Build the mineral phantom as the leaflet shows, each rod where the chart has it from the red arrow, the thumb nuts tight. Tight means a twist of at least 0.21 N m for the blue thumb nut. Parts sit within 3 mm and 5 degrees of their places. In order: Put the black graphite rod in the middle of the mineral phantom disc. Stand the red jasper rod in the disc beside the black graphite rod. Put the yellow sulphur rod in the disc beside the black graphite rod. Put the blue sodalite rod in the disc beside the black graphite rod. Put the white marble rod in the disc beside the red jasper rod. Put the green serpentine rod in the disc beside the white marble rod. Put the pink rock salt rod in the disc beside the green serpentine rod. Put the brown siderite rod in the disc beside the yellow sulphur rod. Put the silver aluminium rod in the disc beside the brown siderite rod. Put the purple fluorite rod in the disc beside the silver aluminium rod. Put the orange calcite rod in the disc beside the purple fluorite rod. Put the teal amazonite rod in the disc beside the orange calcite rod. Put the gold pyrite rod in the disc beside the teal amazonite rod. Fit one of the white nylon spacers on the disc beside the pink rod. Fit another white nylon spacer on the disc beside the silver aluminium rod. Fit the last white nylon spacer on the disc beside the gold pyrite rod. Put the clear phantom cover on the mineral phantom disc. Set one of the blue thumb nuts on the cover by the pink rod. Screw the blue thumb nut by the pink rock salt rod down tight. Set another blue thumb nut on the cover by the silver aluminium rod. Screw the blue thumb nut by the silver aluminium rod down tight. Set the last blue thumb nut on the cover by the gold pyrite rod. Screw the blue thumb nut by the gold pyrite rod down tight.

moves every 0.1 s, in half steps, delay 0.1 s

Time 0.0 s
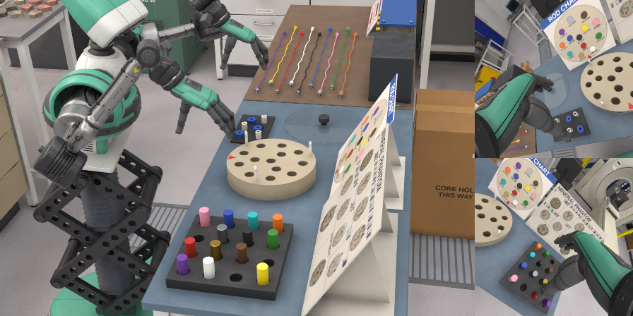C531 R474684590500600500600500492096t515488623i521606624m504606625r487607622l472604602e391694579 L497692698500600500400500508096t515512623i521394624m504394625r487393622l472396602e472687773

hold
B500497499
B499489495
R499500498 B497478490
B495468485
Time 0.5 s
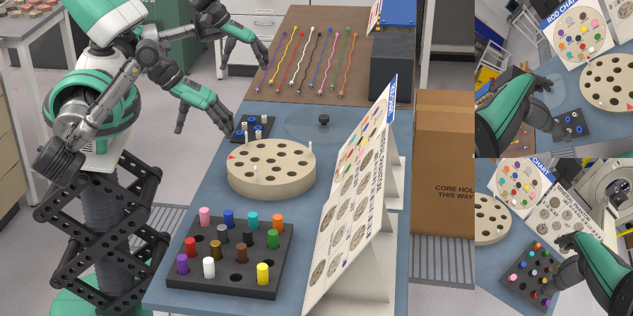C531 R473683588500600500600500491096t515488623i521606624m504606625r487607622l472604602e390694578 L497692696500600499400500509096t515512623i521394624m504394625r487393622l472396602e472687771

B494460481
B493454478
B492451477
B492452477
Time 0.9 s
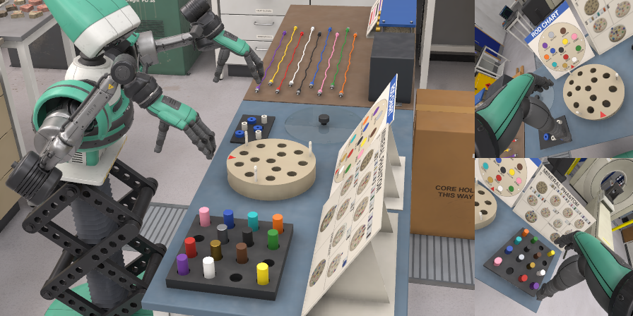C531 R462684566500600500599500485096t515488623i521606624m504606625r487607622l472604602e380694563 L492692672500600500401500515096t515512623i521394624m504394625r487393622l472396602e472687752

B493455478
B494462481
B496470486
B498481491
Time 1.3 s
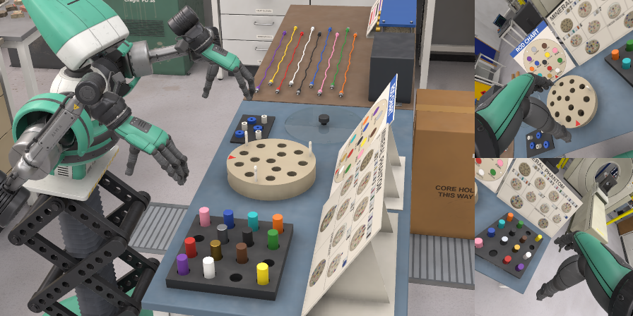C531 R449684544500600501598500480096t515488623i521606624m504606625r487607622l472604602e367694546 L485692649500600500402500520096t515512623i521394624m504394625r487393622l472396602e470687729

hold
hold
hold
hold
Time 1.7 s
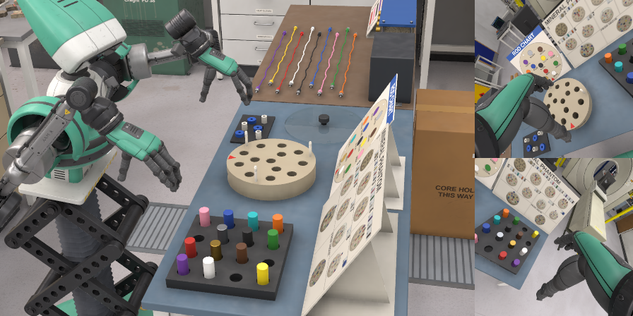C531 R447684541500600500598500479096t515488623i521606624m504606625r487607622l472604602e363694541 L484692645500600500402500521096t515512623i521394624m504394625r487393622l472396602e469687723

hold
hold
hold
hold
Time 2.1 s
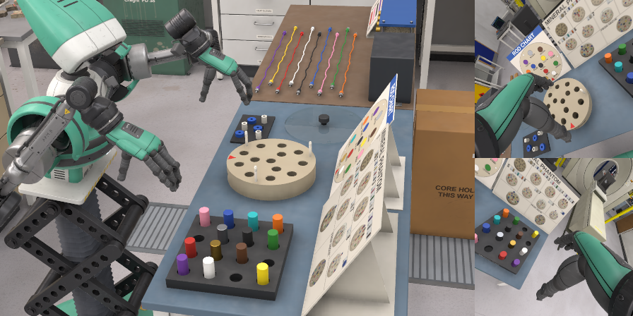C531 R447684541500600500598500479096t515488623i521606624m504606625r487607622l472604602e363694541 L484692645500600500402500521096t515512623i521394624m504394625r487393622l472396602e469687723

hold
E511494
E533482
E556470
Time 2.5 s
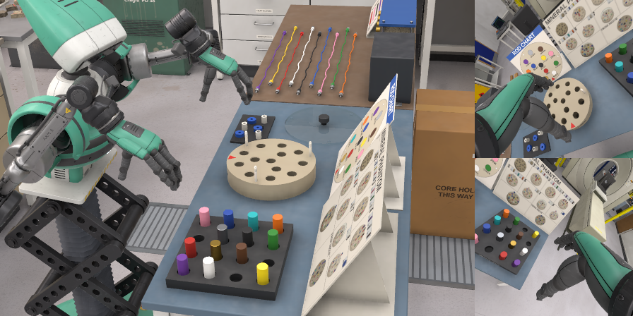C531 R447684542500600500598500479096t515488623i521606624m504606625r487607622l472604602e363694541 L484692645500600500402500521096t515512623i521394624m504394625r487393622l472396602e469687723

E564465
E550473
hold
hold
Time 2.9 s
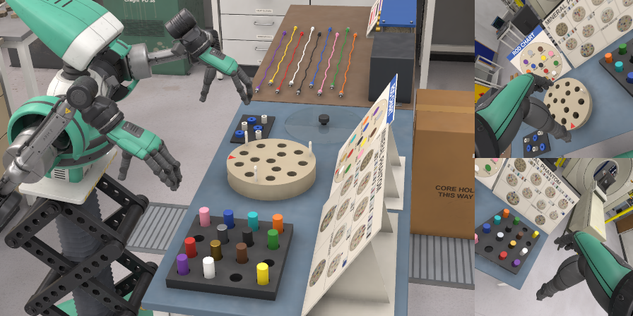C531 R447684541500600500598500479096t515488623i521606624m504606625r487607622l472604602e363694541 L484692645500600500402500521096t515512623i521394624m504394625r487393622l472396602e469687723

hold
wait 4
Rr500499500
Ri501500500m501500500r500482501l500495503
Ri502500500r501452490l503467506
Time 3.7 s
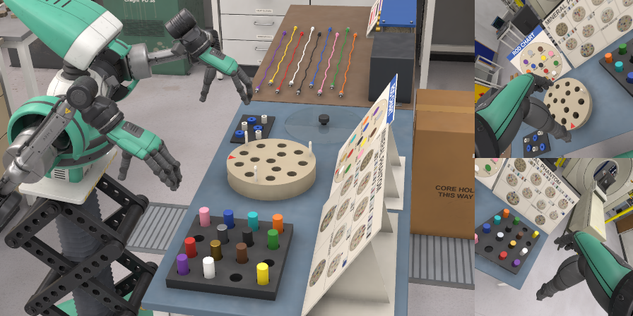C531 R447684541500600500598500479096t515488623i521606624m504606625r487606622l472604602e363694541 L484692645500600500402500521096t515512623i521394624m504394625r487393622l472396602e469687723

Rm502500500r502437461l507440489
Ri502500500r502455449l507442460
Rr501481459l502469454
Rl501494468
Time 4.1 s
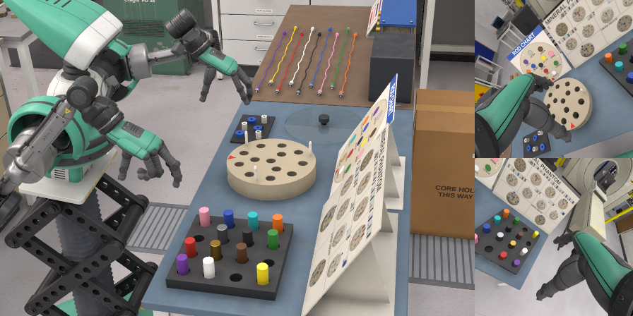C531 R447684541500600500598500479096t515488623i523605624m506606625r489541579l478539581e363694541 L484692645500600500402500521096t515512623i521394624m504394625r487393622l472396602e469687723

Rr501500496l501501491
Rt500502501i500495501m500498500r501500495l501500496 L500500502
Rt500507501i500489501m500492500 L502502516e498494519
Rt500511501i500486501m500488500r500500497 L504506536e494486546
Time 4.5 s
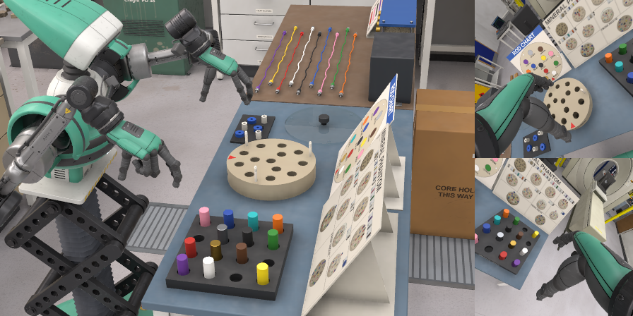C531 R447684541500600500598500479096t515489623i524602625m506605625r490540568l479539561e363694541 L484692645500600500402500521096t515512623i521394624m504394625r487393622l472396602e469687723

Rt500512501i500488500m500488500 L510512568500498500500e487480585
Rt500512500i500489500m500488500 L514516593500496500500e476478615
Rt500512500i500489500m500488500 L517518615500494500500e459474633
Rt500512500i500489500m500488500 L517516623e446482636
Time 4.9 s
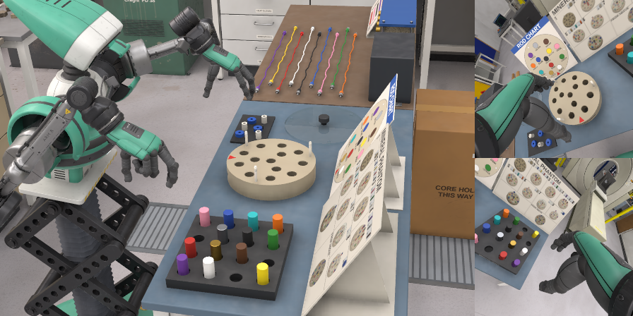C531 R447684541500600500598500479069t515504624i524586626m506590625r490540566l479539560e363694541 L487695659500600500402500520096t515512623i521394624m504394625r487393622l472396602e467684738

Rt500512500i500489500m500488500 L517520625500496502500e439504627
Rt500511500i500495500m500489500 L517522623500496502500e435520616
Rt500508500i500496500m500495500 L518526621500496500500
Rt500503500m500496500 L518528619500496500500
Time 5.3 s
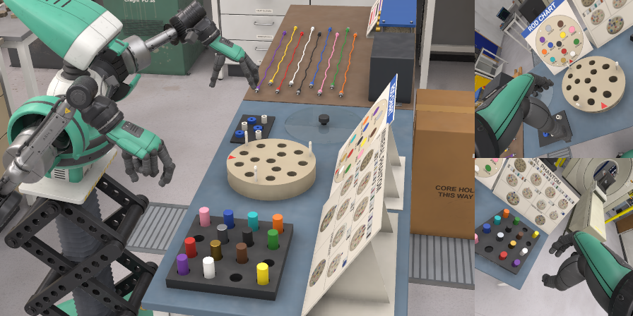C531 R447684541500600500598500479043t515518624i524575626m506575625r490540566l479539560e363694541 L490699684500600500401500517096t515512623i521394624m504394625r487393622l472396602e455684764

Rt500499500m500499500 L518524619500496500500
Rt500504499i500496499m500496499r500500499l500501499 L518520619500496500500
Rt500501500i500499500m500499500l500501500 L520520619502496500500
Rr500501500 L520520619502496501500
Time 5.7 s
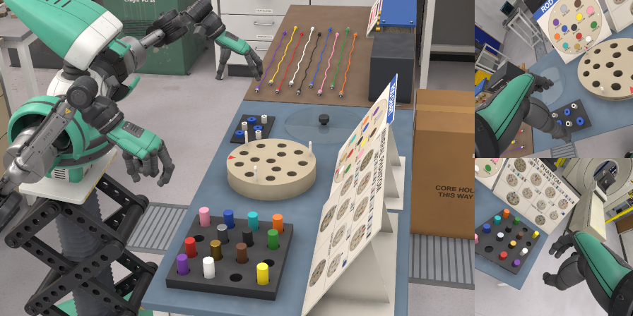C531 R447684541500600500598500479037t515520624i524572625m506572625r490540566l479539559e363694541 L494704708500600499401500514096t515512623i521394624m504394625r487393622l472396602e439691781

Rl500500501 L520522621500496502500
Rm500501500 L521522624500494500500
L521522623
Rr500499500 L520520619502496500500
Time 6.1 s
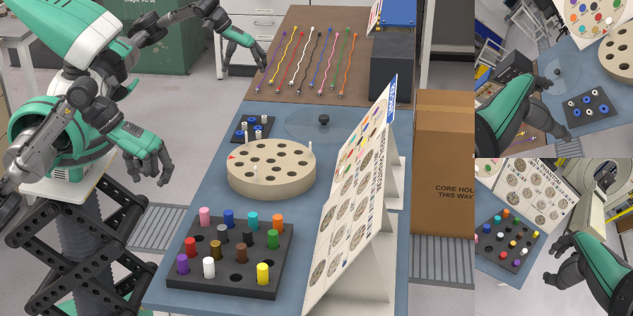C531 R447684541500600500598500479038t515520624i524573626m506573625r490541566l478539560e363694541 L498709732500600500401500511096t515512623i521394624m504394625r487393622l472396602e421694791

L514518605500496500500
L511516590500496500500
L507512564
L504508542
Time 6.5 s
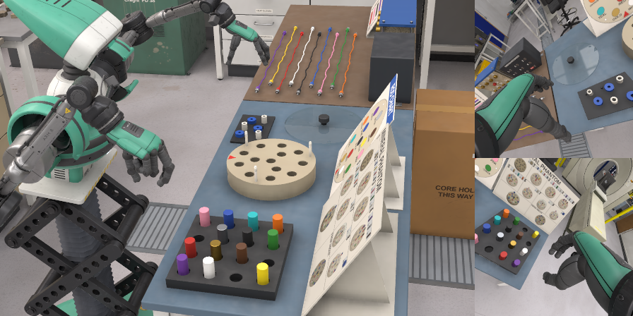C531 R447684541500600500598500479038t515520624i524573626m506573625r490540566l478539560e363694541 L501712752500600500400500509096t515512623i521394624m504394625r487393622l472396602e409695794

L501504522
hold
hold
hold
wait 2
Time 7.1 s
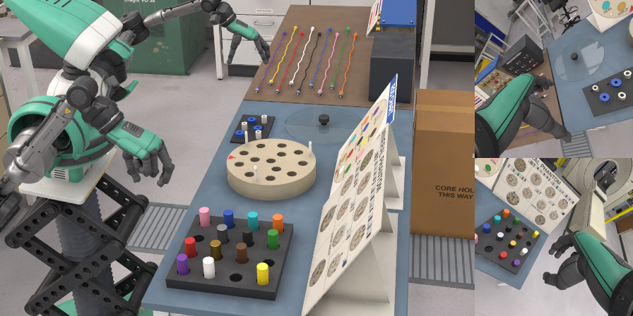C531 R447684541500600500598500479038t515520624i524573626m506573625r490540566l478539560e363694541 L501713757500600500400500509096t515512623i521394624m504394625r487393622l472396602e406695795

hold
L500498498500498500500
hold
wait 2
R500502500
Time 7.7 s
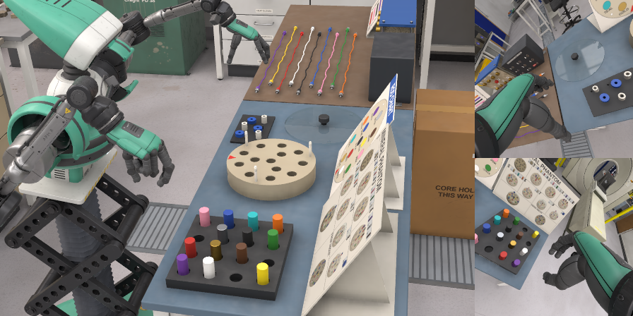C531 R447684541500600500598500479038t515520624i524573626m506573625r490540566l478539560e363694541 L501713756500600500400500508096t515512623i521394624m504394625r487393622l472396602e406695795

R508510498
R521526495504502499500
R539548493506504501500e516524496
R556570495507504503500e530538497
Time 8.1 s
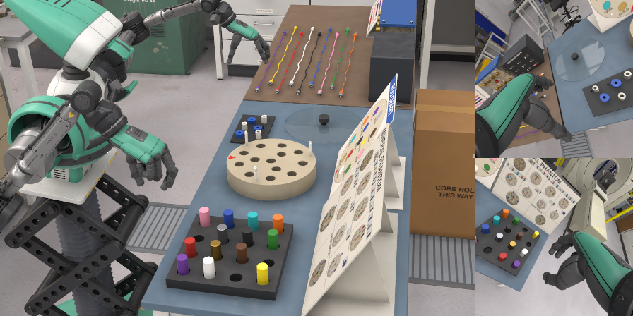C531 R449687541500600502598500478038t515520624i524573626m506573625r490540566l478539560e364696541 L501713756500600500400500508096t515512623i521394624m504394625r487393622l472396602e406695795

R573588503507504503500e538544497 Le502504501
R587600519506502501500e549552501
R597610535504500501500e556554503
R601610552500496500500e561552508
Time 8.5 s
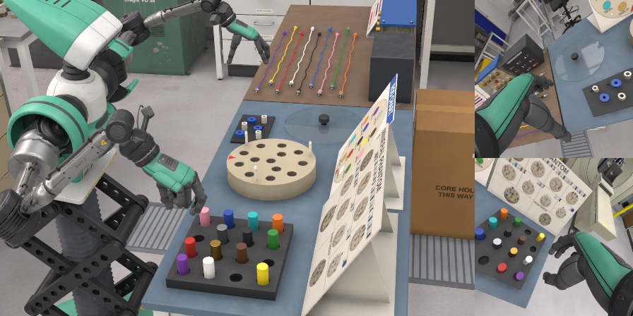C531 R464705543498600507597503476038t515520624i524573626m506573625r490540566l478539560e371704541 L501713756500600500400500508096t515512623i521394624m504394625r487393622l472396602e406696795

R600606569498492499500e564546512
R595598582495488497500e563540516
R585586589495486497500e562534518
R572572590493486496500e554526518
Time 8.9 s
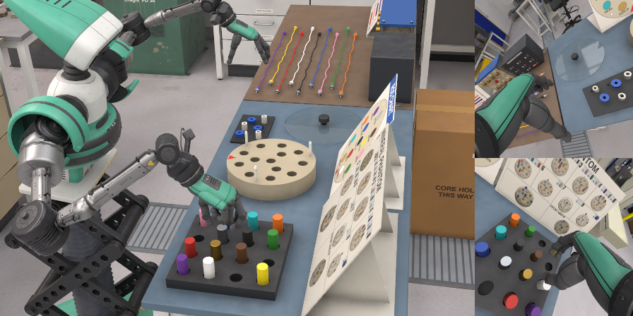C531 R484726556497600505598503482038t515520624i524573626m506573625r490540566l478539560e385714543 L501713756500600500400500508096t515512623i521394624m504394625r487393622l472396602e407696795

R556556579493486496500e545518516
R539540563495488495500e534512513
R524524540e520508508
R510510518
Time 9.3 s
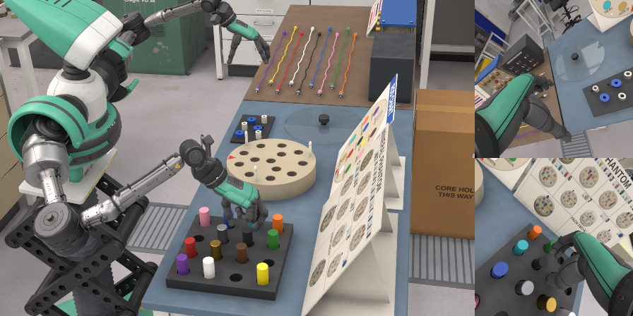C531 R494736571499600500600501491038t515520624i524573626m506573625r490540566l478539560e394718546 L501713756500600500400500508096t515512623i521394624m504394625r487393622l472396602e406696795

R501500504500500498500
hold
hold
R500500500
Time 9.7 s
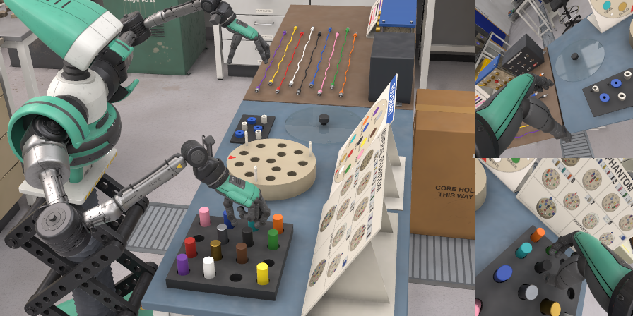C531 R495737572500600500600500491038t515520624i524573626m506573625r490540566l478539560e395718547 L501713756500600500400500508096t515512623i521394624m504394625r487393622l472396602e406696795

R502504500t500501500m500499500
R502510500 L500500500
R500520500t500502500i500499500
R500528498t500506499i500496499m500498499r500501499l501500498
R500530498t500504500i500495500m500496500r500501500l501500500
